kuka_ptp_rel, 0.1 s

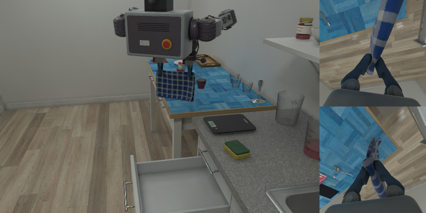R joints 98 19 68 129 70 6 108, 247 -97 1064, 0 0 -100, -100 0 0, 4. L joints 99 17 68 129 70 6 -71, 247 91 1065, 0 0 -100, -100 0 0, 4. Torso joints 686. Base. Camera -1248 -483 1546, 85 33 -41, 36 -93 -1

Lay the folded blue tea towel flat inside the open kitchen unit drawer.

R: PTP_REL {A1 -0.03, A2 0.03, A3 -0.03, A4 0.18, A5 0.01, A6 0.06, A7 0.14}
R: GRIP(0.0)
L: PTP_REL {A1 -0.06, A2 -0.10, A3 0.01, A4 0.09, A5 -0.01, A6 0.05, A7 0.18}
L: GRIP(0.0)
SET_base({forward -2.5, left -1.0, turn_left -0.27})
